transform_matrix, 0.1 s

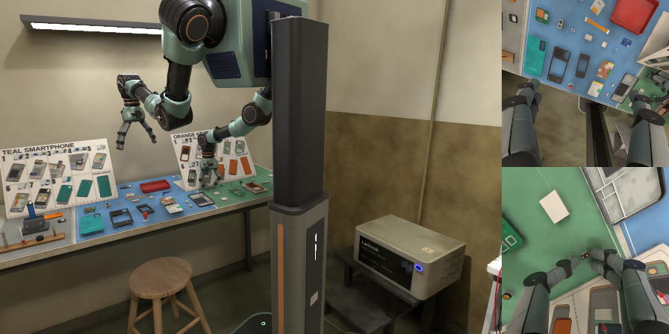R 515 -175 20, 1 0 -100, 72 70 0, 15, tips 0 -17 145, 12 16 147, -12 16 147. L 567 146 286, 0 0 -100, 0 -100 0, 126, tips 0 75 145, 12 -74 147, -12 -74 147. Base. Camera -573 741 511, 64 -72 -27, -75 -66 -3
right matrix: -0.698 0.716 0.006 0.515 0.716 0.698 0.001 -0.175 -0.003 0.005 -1.000 0.020; gripper: 0.015; thumb: 0.000 -0.017 0.145; index: 0.012 0.016 0.147; middle: -0.012 0.016 0.147
left matrix: 1.000 0.000 -0.002 0.567 0.000 -1.000 0.001 0.146 -0.002 -0.001 -1.000 0.286; gripper: 0.126; thumb: 0.000 0.075 0.145; index: 0.012 -0.074 0.147; middle: -0.012 -0.074 0.147
base: 0.000 0.000 0.000

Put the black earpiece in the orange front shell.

right matrix: -0.698 0.716 0.006 0.515 0.716 0.698 0.001 -0.175 -0.004 0.005 -1.000 0.020; gripper: 0.007; thumb: 0.000 -0.013 0.145; index: 0.012 0.011 0.147; middle: -0.012 0.011 0.147
left matrix: 1.000 0.000 -0.001 0.567 0.000 -1.000 0.001 0.146 -0.001 -0.001 -1.000 0.286
